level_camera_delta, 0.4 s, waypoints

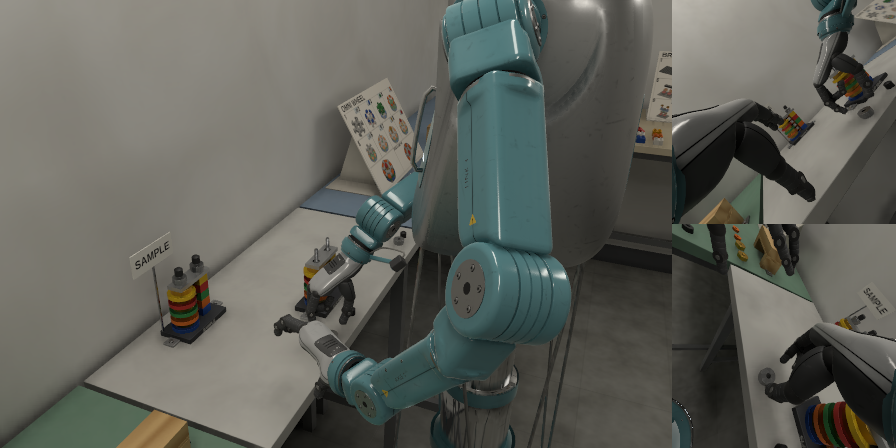R -13 668 948, 0 100 0, -94 0 -35, 24, tips 15 20 124, 15 74 125, 6 43 74. L -57 628 782, -41 77 49, 49 64 -59, 96, tips 15 12 123, 21 -106 124, 4 -106 125. Base. Camera 710, 0 44 90, 100 0 0

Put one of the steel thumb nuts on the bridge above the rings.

R501523497500499499501t500499500i500501500m500501500 B500500500
